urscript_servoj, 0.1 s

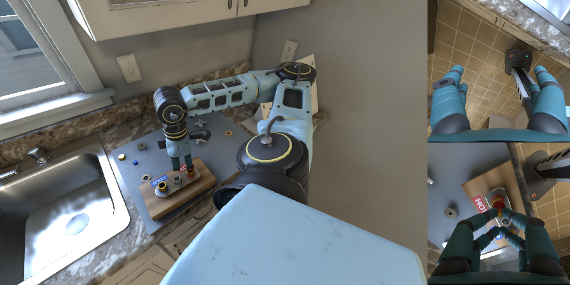R joints 68 92 -68 140 -90 89 99, 315 -303 133, 0 0 -100, -63 78 0, 2, tips 18 -8 130, 19 11 131, -19 7 130, -19 -4 130. L joints 4 120 21 117 -52 96 -56, 350 321 329, 0 0 -100, 0 -100 0, 112, tips 19 66 131, 19 -66 131, -19 -66 131, -19 66 131. Torso joints 781. Base. Head -63 47. Camera 88 -71 566, 31 -61 -73, -89 -45 0
servoj([1.1816, 1.6052, -1.1875, 2.4439, -1.5661, 1.5554, 1.7292]) # right
rq_move(250) # right
set_thumb([0.018, -0.008, 0.130]) # right
set_index([0.019, 0.011, 0.131]) # right
set_middle([-0.019, 0.007, 0.130]) # right
set_ring([-0.019, -0.004, 0.130]) # right
servoj([0.0720, 2.0868, 0.3611, 2.0449, -0.9110, 1.6788, -0.9818]) # left
rq_move(0) # left
set_thumb([0.019, 0.066, 0.131]) # left
set_index([0.019, -0.066, 0.131]) # left
set_middle([-0.019, -0.066, 0.131]) # left
set_ring([-0.019, 0.066, 0.131]) # left
set_torso([0.781])
set_base([0.000, 0.000, 0.0000])
set_head([-1.0985, 0.8209])

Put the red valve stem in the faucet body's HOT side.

servoj([1.1764, 1.5994, -1.1917, 2.4315, -1.5744, 1.5510, 1.7223]) # right
rq_move(255) # right
set_thumb([0.019, 0.001, 0.127]) # right
set_index([0.019, -0.004, 0.124]) # right
set_middle([-0.019, -0.006, 0.124]) # right
set_ring([-0.019, 0.009, 0.123]) # right
